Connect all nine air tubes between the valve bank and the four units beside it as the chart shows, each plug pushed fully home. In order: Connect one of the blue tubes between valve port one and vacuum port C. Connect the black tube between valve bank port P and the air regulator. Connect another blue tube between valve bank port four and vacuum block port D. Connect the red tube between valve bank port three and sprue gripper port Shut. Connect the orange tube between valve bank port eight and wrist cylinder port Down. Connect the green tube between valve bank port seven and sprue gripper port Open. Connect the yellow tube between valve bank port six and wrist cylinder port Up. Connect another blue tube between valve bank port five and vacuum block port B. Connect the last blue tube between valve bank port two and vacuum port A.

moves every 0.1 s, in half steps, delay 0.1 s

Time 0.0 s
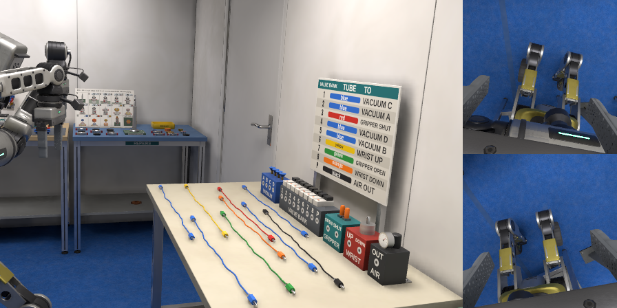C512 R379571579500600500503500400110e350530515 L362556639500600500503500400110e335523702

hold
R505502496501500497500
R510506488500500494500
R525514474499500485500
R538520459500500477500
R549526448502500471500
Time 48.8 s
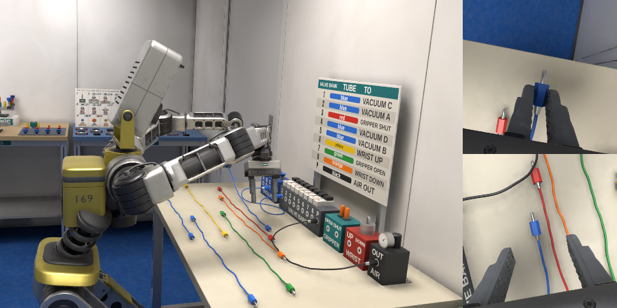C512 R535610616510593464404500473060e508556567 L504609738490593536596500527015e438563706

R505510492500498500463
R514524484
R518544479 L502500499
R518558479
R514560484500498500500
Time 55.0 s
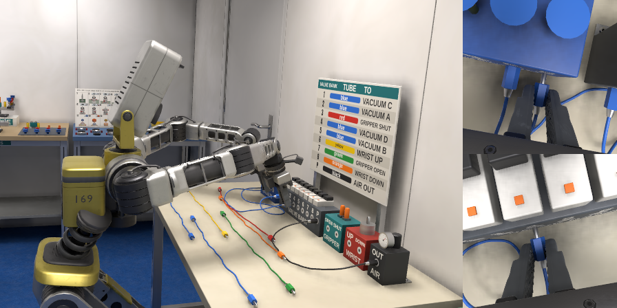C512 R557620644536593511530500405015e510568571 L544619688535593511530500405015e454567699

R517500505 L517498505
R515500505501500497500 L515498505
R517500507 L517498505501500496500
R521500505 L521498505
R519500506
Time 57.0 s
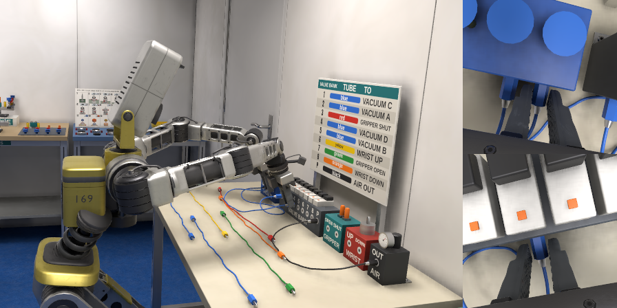C512 R560620645536593512530500405020e509569573 L546619689536593512530500405021e456567698

R495488498 L495488498
R489472493500502500500 L487474498e488478502
R482460479500510500500 L472460504500490500500e479474507
R475456466498520501500 L462458512500480500500
R477466459498530501500 L459468517500472500500
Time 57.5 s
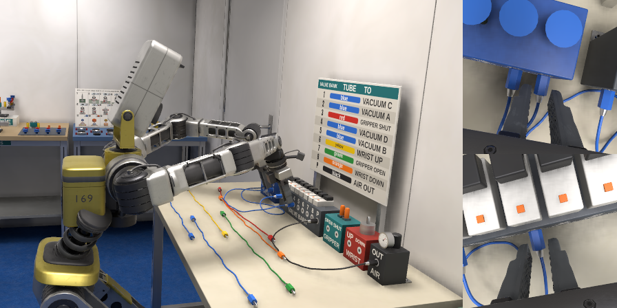C512 R557615643536593511528500404020e510565570 L543614688535593513533500406021e453564699

R481482458500536500500 L461482521500468500500
R483494459500536500500 L465494521501466502500
R484496461500536500500 L467498520501464502500
R485498463500536500500 L466500519500466500500
R485500463501536502503 L464500519500466500503
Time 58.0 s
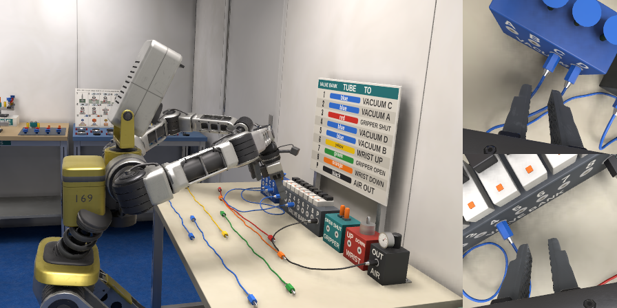C512 R552609632538593499497500400020e511558563 L533609694530593522559500419021e447561702

R485500463499538503500e498486488 L466500519500466500500
R485500463498538501504e497484491 L467500516500466500506
R483500466500536500500 L468500518498466501500
R485500463500536500505 L468500518501466502505
R485502463500536500500 L467500516501466502500
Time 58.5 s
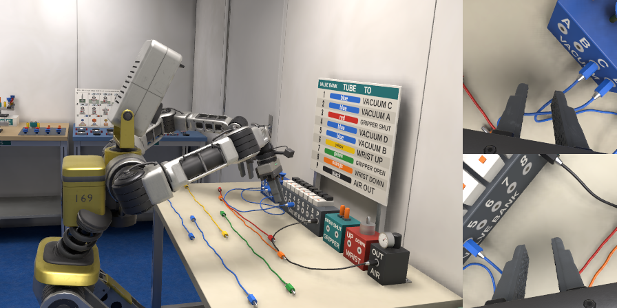C512 R548609622535593486463500407028e511554559 L524609699522593530581499442028e443560704

R485500465500536500507 L467500516500466500506
R485498465501536502500 L468500518500466500500
R485500465501536502506 L468500518500466500507
R485502465498536501500 L468500518500466500500e490494502
R484502467498536501506 L468500518500466500506
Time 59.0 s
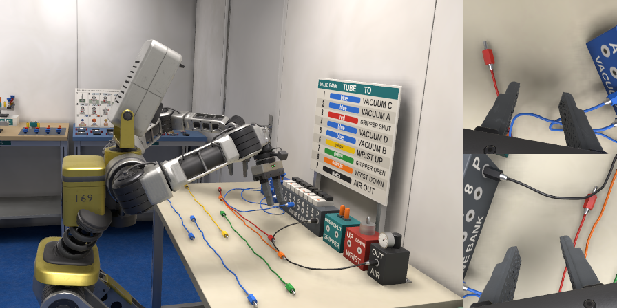C512 R543609612528593476434500425046e512552555 L515609703511593536596500470046e440560705

R486502467500536500500 L469502515500466500500
R485506465500536500506 L469506515501466502506
R486510467500536500500 L471512515501466502500
R486514467501536502500 L472516516500466500500
R487518471501534502500 L474518516500468500500
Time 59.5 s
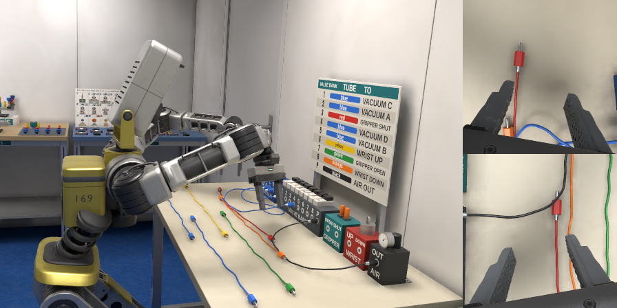C512 R539611603518593468413500451058e513552551 L507610708499593537600500502058e437560706

R488520472500532500500 L475518513500470500500
R491520480498526501500 L480520509500476500500
R493518486498520501503e501500496 L486518507500482500503
R497514491500512500500 L491514505500488500500
R498510494500506500500 L497510503500494500500
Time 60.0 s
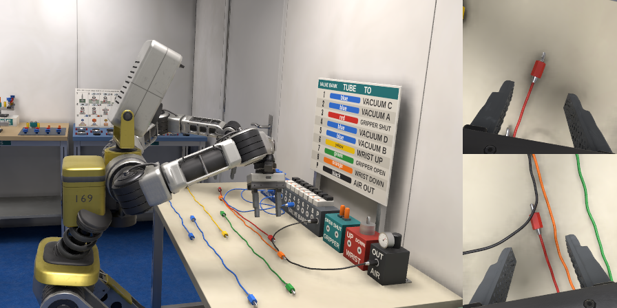C512 R536616597509593464403500476061e515553547 L501615711490593536596500527061e436563707

L498508501
R501502502500502500500 L500504500
R501500502
hold
hold
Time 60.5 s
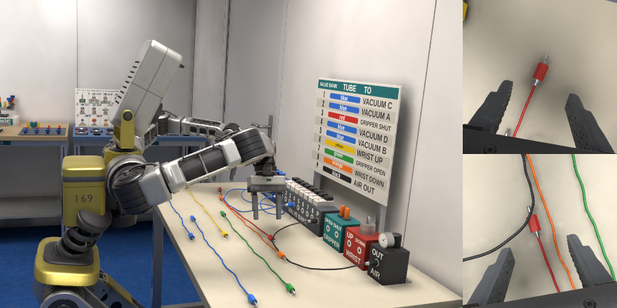C512 R536617596507593464402500479061e515553547 L500617711489593536596500529061e436563707

L500500500500498500500
hold
hold
R502500493500496500462 L498500505500506500462
R505504485500494500500 L495502510500512500500
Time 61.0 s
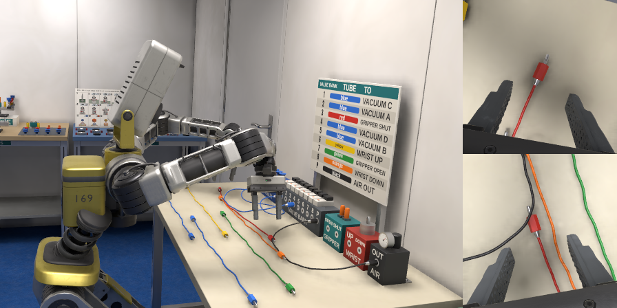C512 R536617596508593464402500479061e515553547 L500617711489593536595500530061e436563707

R509514478500492500500 L492512518500518500500
R511524473500490500500 L489524523501524502500
R512534474500490500500 L489534523501522502500
R510538480500492500500 L493540517500518500500
R504538488500494500500 L497540510
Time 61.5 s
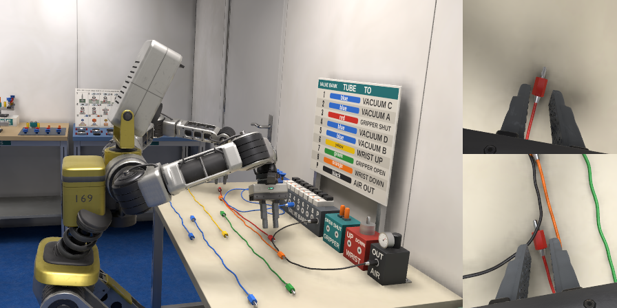C512 R539623590511593465404500471023e517555542 L498623716495593537599500512023e431566709

R502532495 L497534503500504500500e498502501
R500522500 L498522501
R500514500 L500512500
hold
R499504498
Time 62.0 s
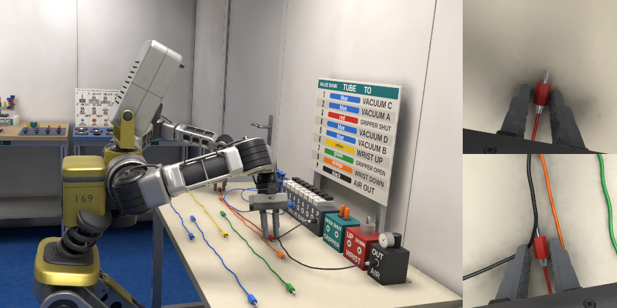C512 R539629589511593465405500469023e518558541 L498629717496593537600500509023e430568710

hold
R500500500500500500490 L502500499500500500490
hold
L500500500
hold
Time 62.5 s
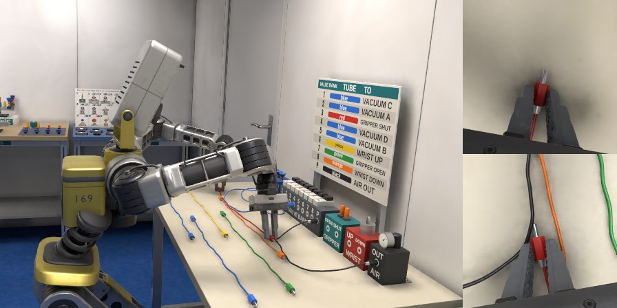C512 R539630589511593465405500469015e518558541 L498629717496593537600500509015e430568710

R500500500500500500497 L500500500500500500497
hold
R496500508 L502492499
R492496520 L505478496
R491486527 L515454484500508500500
R492472526 L530434466500518500500
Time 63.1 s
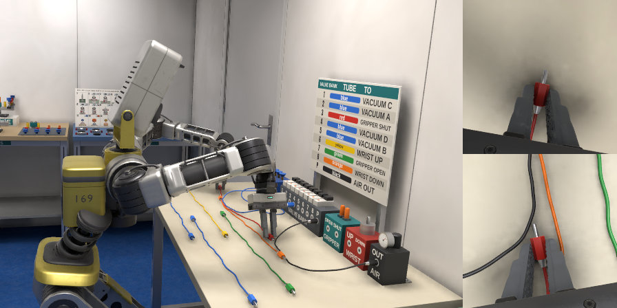C512 R538629592511593465405500469015e518558542 L499626717496593538600500508015e430567710

R495456517500494500500 L544426450500528500500
R498444507500484500500 L550434439500534500500
R506442498500474500500 L552450437500538500500
R512446493500466500500 L550470437498538501500
R520456491500462500500 L549484442498536501500
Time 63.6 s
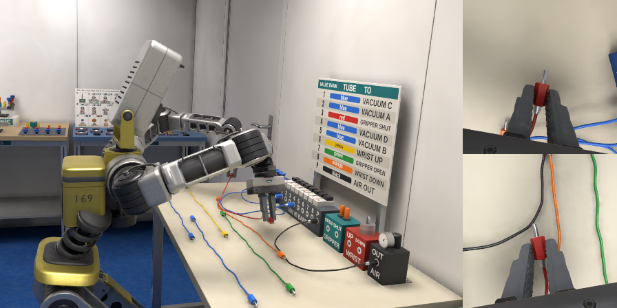C512 R538616594516593467410500456015e516553543 L511610702508593537598500479015e437560706

R526466489500462500500 L545494443500534500500
R529476485500462500500 L544500446500534500500
R531486485500462500500e497490469 L541502449500532500500e529490481
R531494485500462500500 L539500450499530498500
R532498482500462500500 L538498452499530498500
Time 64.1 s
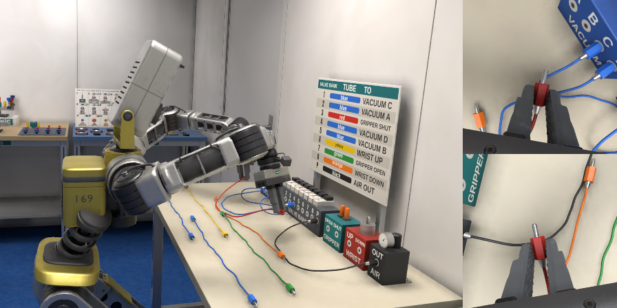C512 R546609591527593475431500427015e515549535 L522609687518593533587501450015e447558701

R534500481500462500500 L536500453500530500500
R534500481500462500500 L536502453500528500500
R534500481500462500500 L534502454500528500500
R533500480499462498500 L532500454499528498500
R535500479499462498500 L532498454500526500500
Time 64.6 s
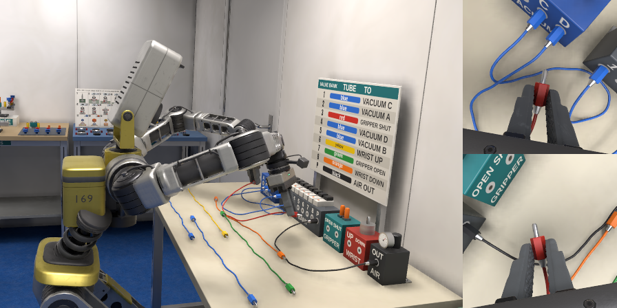C512 R554609586534593486461500408015e515551525 L532609674526593527570501429015e454557696

R535500479500462500500 L532500454498526501500
R535500479500462500500 L531500455498526501500
R535500479500462500500 L529500458499526498500
R534500477500462500500 L531502455499526498500
R534502477500460500500 L529506456500526500500e523496477
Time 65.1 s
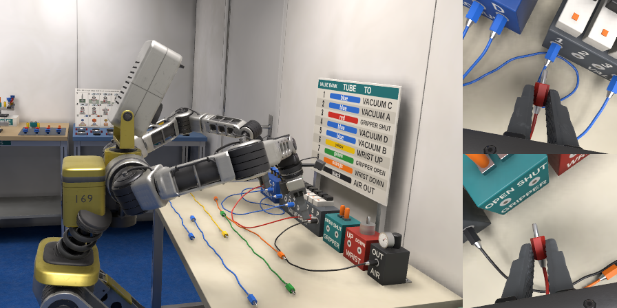C512 R564609580537593499496500400015e515555515 L540609662532593519551500414015e461558691

R534508477500462500500 L529512458500524500500e524504479
R534520477500464500500 L530520459500524500500e527514480
R534532481500470500500 L532532465500520500500e527518480
R531540487500480500500 L530538477499512498500
R525538493499490498500 L524536489499506498500
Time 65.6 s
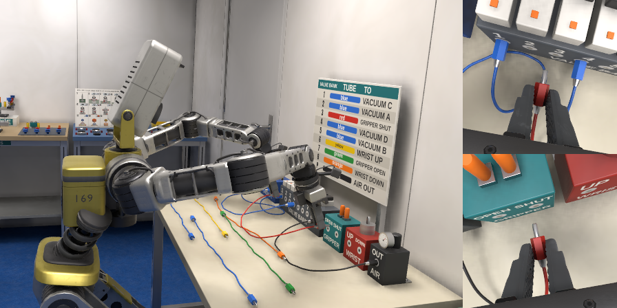C512 R573614574535593511528500404015e515561507 L548614651535593512532501405015e468560685

R516526498 L519526500
R509512501500500500500 L511514500
R503506501 L504504501500500500500
R501502502
hold
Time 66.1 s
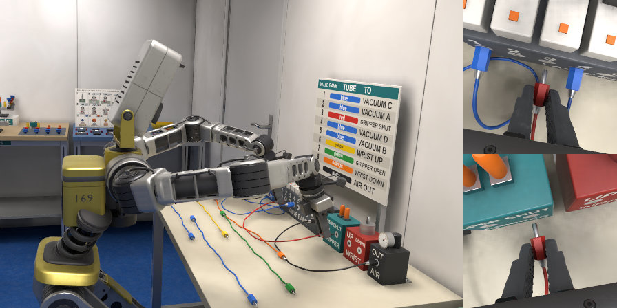C512 R576619574535593511530500405015e516564508 L552619651536593512530500405015e471563682

hold
R501500502500498500492 L501500502500500500492
R503502503499498503492 L505500502500500500492
R506502504499500503492 L510500503500500500493
R508500505 L510500503
R510500503 L510500503
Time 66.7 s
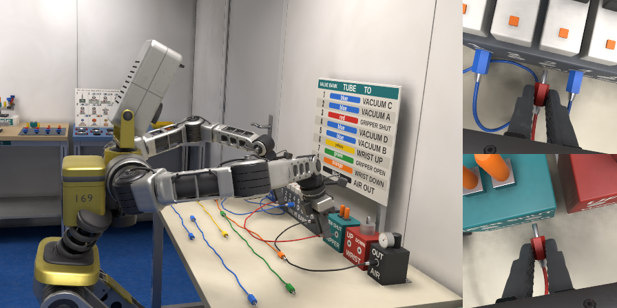C512 R577619574534593511531500405015e516564509 L553619651536593511530500405015e471564682

R511500502 L510500503
R512500504 L511500502
R512500504 L511500502
R512500504 L512500504
R515498505 L515500505
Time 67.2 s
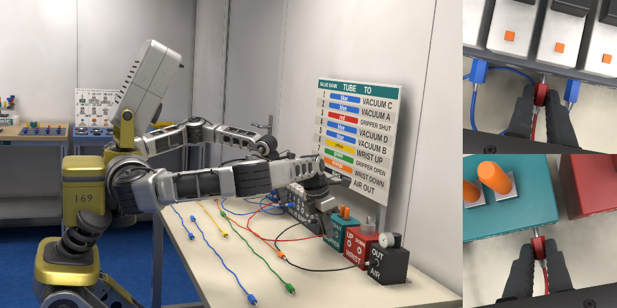C512 R579619575534594511531500405015e517565512 L555619652535593512530500405015e473564680

R515498505 L517500505
R517498507 L515498505501500497500
R520498508502498495500 L519498506
R520498508 L520498508
hold
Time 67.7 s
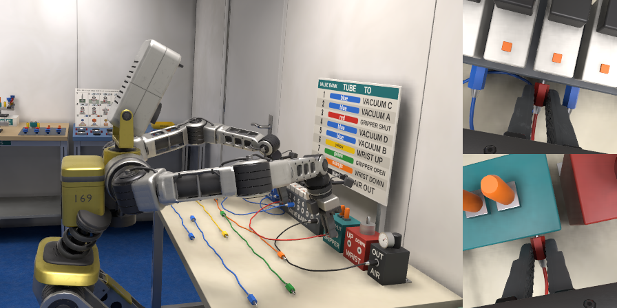C512 R581619576533594510531500405015e518565514 L557619652534593512530501405015e474565679

R510498505 L510498503
R505498502503500497500 L505500502
R501500502 L500500500
R498500501502500499500 L497500499
R498500501500500500500 L496500499
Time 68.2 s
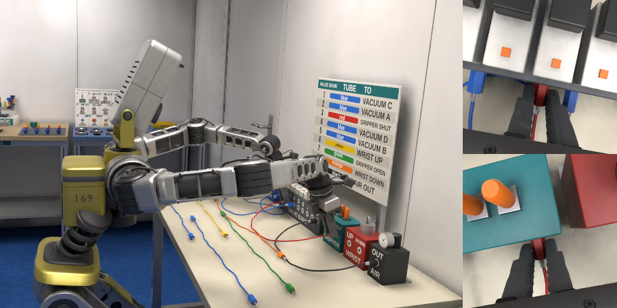C512 R582619576534593511531500405015e518565513 L558619653535593512530501405015e474565679

hold
R498500501
hold
L500500500500500500500
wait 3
R496500499500500500510 L498500501500500500510
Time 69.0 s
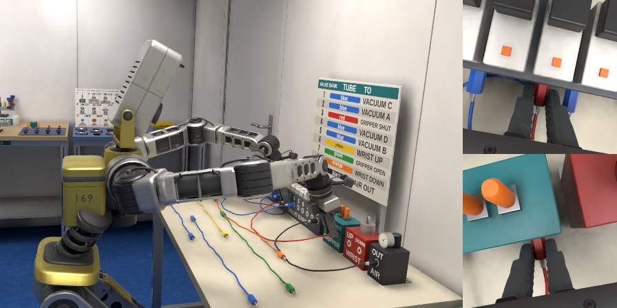C512 R582619576534593511531500405015e518565513 L558619653537592512530500405015e474565680

R496500499500500500506 L498500501500500500506
hold
R502498499
R500496500 L499498498
R495486498 L493486498499500503500
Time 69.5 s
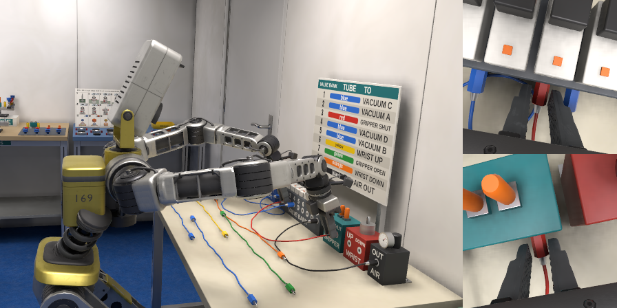C512 R581619576534593511531500405021e518565513 L557619653537592512530500405021e473565680

R488472496 L482472498499498503500
R474460492500510500500 L466460506500490500500
R461456491500522500500 L452458515500478500500
R460468489500532500500 L449468523500470500500
R462484490500536500500 L451482524500466500500
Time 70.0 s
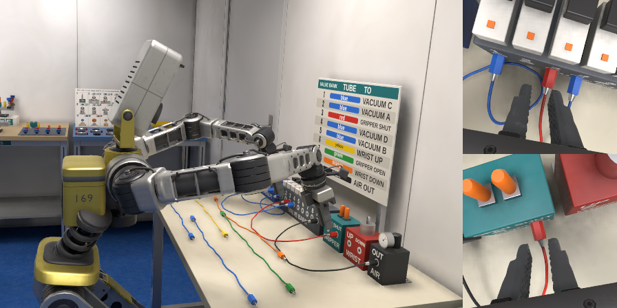C512 R576612574535593509524500403021e516561510 L551612654535593514538500407021e469560683

R467494491500536500500 L456494524501464502500
R465496491500536500500 L456498524501462502500
R467500491500538500500 L456500524501462502500
R468500493500538500505 L458500524500464500505
R468500493500538500500 L457500522500464500500
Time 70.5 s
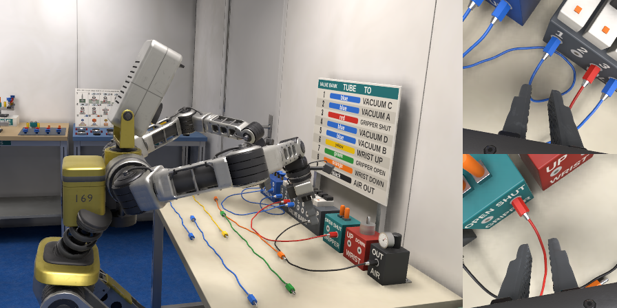C512 R566609572537593496490500401021e514557509 L538609661528593525566500425021e463556688

R468500493500536500505e497484510 L457500522500464500505
R468500493500536500500 L459500521498464501500
R468500493500536500506 L459500523499464503506
R467502491500538500500 L459500523501464502500
R469500490498538501507 L459500521500462500507
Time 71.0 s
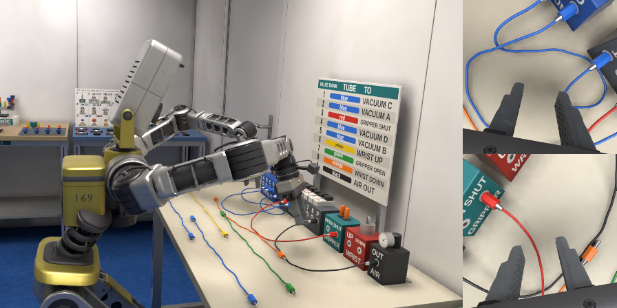C512 R557609570534593484457501410037e513554511 L527609667518593532587500451037e459555691

R468500493498536501500 L459500521500462500500e482492509
R468500494501536502507 L459500521500464500507e482492509
R469502492500538500500 L459502521501464502500e483496511
R469504492500538500506 L461504521501464502506
R470510494500536500500 L461510521500464500500
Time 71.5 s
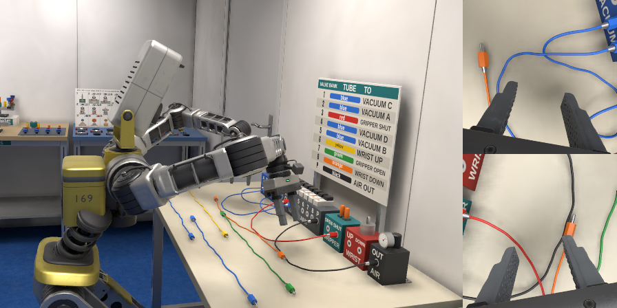C512 R549609568526593473428500430050e513552514 L516609673506593536599500484051e454554694

R470514494500536500503 L463514520500464500503
R472518493500534500500 L464518519500466500500
R476520494500532500500e500496506 L467520516500470500500
R481520494500526500500e503500508 L473520514498474501500
R486518497500520500500e504506505 L481518511498480501500
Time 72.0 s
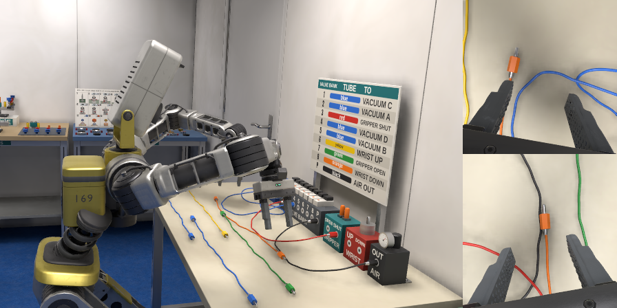C512 R541613566516593466410500457059e514552515 L506613678495593536599499516060e449555698

R491518499501514502500 L489516506500486500500
R496514499501508502500 L496512501
L500508500500498500500
R500502500 L500502500
hold
